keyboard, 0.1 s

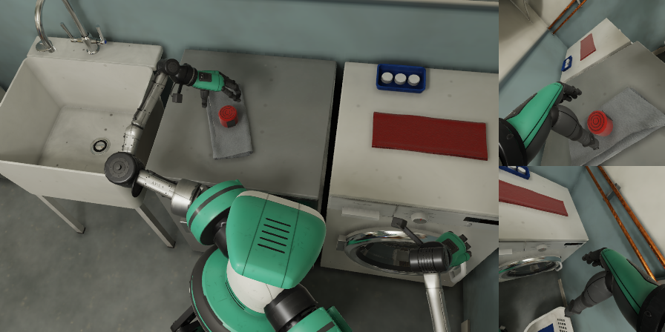R 353 1163 357, -1 100 -1, 82 1 57, 96, tips 15 -12 123, 21 106 124, 4 106 125, -13 107 122, -28 104 102. L -213 1219 912, 14 99 2, -99 14 -7, 96, tips 15 10 124, 21 -105 125, 4 -104 125, -13 -104 122, -28 -102 104. Camera 1366, -9 87 48, 100 10 0

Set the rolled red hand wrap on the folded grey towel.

L> a1 r14 s13
